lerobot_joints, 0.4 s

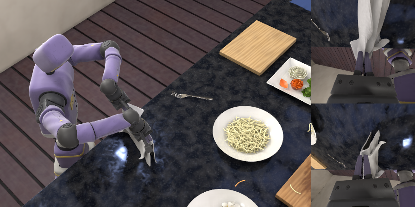R joints -39 126 41 96 -65 61 91, 417 -239 160, 28 15 -95, -85 -43 -32, 2. L joints 109 -4 -88 91 89 -100 30, 330 -77 160, 29 15 -95, -84 -44 -32, 3. Torso joints 397. Camera 503 -1168 1440, -3 66 -75, 100 -3 -6
{"right_j1.pos": -38.8, "right_j2.pos": 126.2, "right_j3.pos": 40.5, "right_j4.pos": 95.7, "right_j5.pos": -64.9, "right_j6.pos": 61.4, "right_j7.pos": 91.1, "right_grip.pos": 4, "left_j1.pos": 109.0, "left_j2.pos": -3.6, "left_j3.pos": -88.1, "left_j4.pos": 90.6, "left_j5.pos": 88.6, "left_j6.pos": -100.5, "left_j7.pos": 30.4, "left_grip.pos": 4, "t1.pos": 396.6}

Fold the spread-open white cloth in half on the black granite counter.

{"right_j1.pos": -45.9, "right_j2.pos": 137.4, "right_j3.pos": 47.2, "right_j4.pos": 77.9, "right_j5.pos": -55.5, "right_j6.pos": 72.7, "right_j7.pos": 71.3, "right_grip.pos": 0, "left_j1.pos": 112.8, "left_j2.pos": -5.5, "left_j3.pos": -87.2, "left_j4.pos": 82.0, "left_j5.pos": 98.5, "left_j6.pos": -101.2, "left_j7.pos": 38.4, "left_grip.pos": 0, "t1.pos": 397.5}
